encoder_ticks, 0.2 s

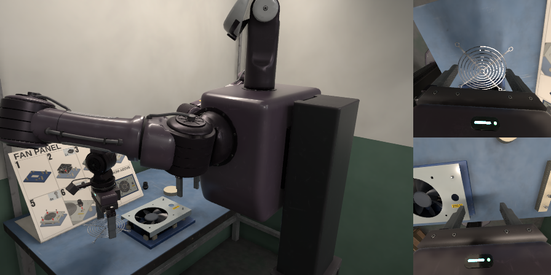R joints 103 38 -116 117 -70 1 -12, 399 -139 97, 0 0 -100, -1 -100 0, 78. L joints 102 42 -117 109 -69 2 48, 442 183 83, 0 0 -100, 96 -29 0, 107. Torso joints 731. Base. Camera -313 646 622, 60 -75 -29, -77 -63 3
3223,2480,732,3384,1254,2062,1909,78,3207,2527,712,3289,1267,2069,2597,107,731,0,0,2048

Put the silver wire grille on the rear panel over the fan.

3242,2571,693,3418,1261,2046,1846,78,3193,2446,753,3287,1248,2075,2737,97,734,0,0,2048
